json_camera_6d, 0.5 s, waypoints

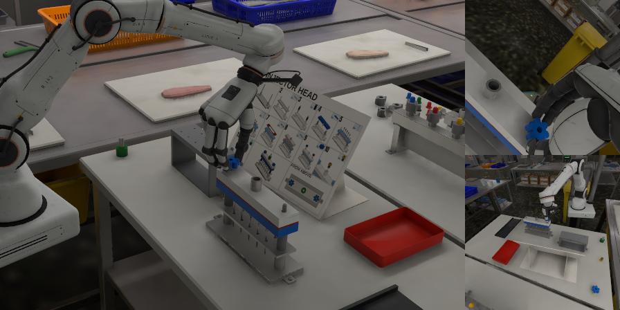R -7 10 1637, -4 89 46, -70 31 -65, 32, tips 21 37 177, 34 90 178, 9 90 178, -14 61 80, -31 59 72. Base. Camera 1811, 4 -89 -46
{"arm": {"position": [-0.007, 0.010, 1.637], "rotation": [0.715, 0.347, -0.607, -0.698, 0.306, -0.647], "gripper": 0.032, "thumb": [0.021, 0.037, 0.177], "index": [0.034, 0.090, 0.178], "middle": [0.009, 0.090, 0.178], "ring": [-0.014, 0.061, 0.080], "little": [-0.031, 0.059, 0.072]}, "base": [0.000, 0.000, 0.000]}

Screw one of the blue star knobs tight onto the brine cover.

{"arm": {"position": [-0.007, 0.011, 1.637], "rotation": [0.720, 0.347, -0.601, -0.693, 0.307, -0.652], "gripper": 0.042, "thumb": [0.021, 0.030, 0.177], "index": [0.034, 0.098, 0.178], "middle": [0.009, 0.098, 0.178], "ring": [-0.014, 0.060, 0.081], "little": [-0.030, 0.059, 0.072]}, "base": [0.000, 0.001, 0.000]}
